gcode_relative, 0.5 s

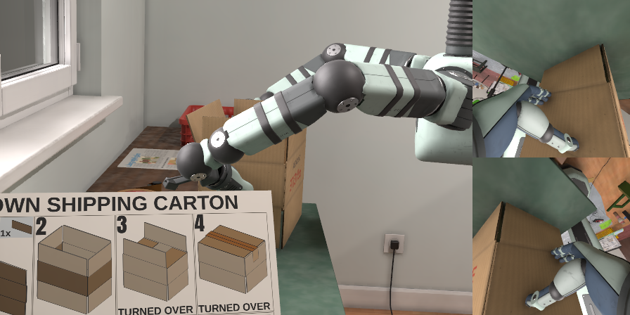R 491 -21 903, -12 99 -2, -69 -10 -72, 81, tips 13 -8 103, 17 89 104, 3 90 105, -11 90 102. L 486 266 902, 8 -100 -2, 69 4 72, 81, tips 14 10 103, 18 -89 104, 4 -89 105, -10 -90 103. Base. Camera 172 1653 1274, 22 -95 -22, -97 -23 4

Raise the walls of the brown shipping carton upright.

T1 G91 G1 X-1.9 Y-9.6 Z-0.8 A0.0 B0.0 C0.0 S80.3
T1 M100 (middle) -1.2 -1.0 0.3
T2 G91 G1 X1.6 Y9.0 Z-2.6 A0.1 B0.2 C0.2 S80.6
T2 M100 (middle) -0.7 -1.4 0.9
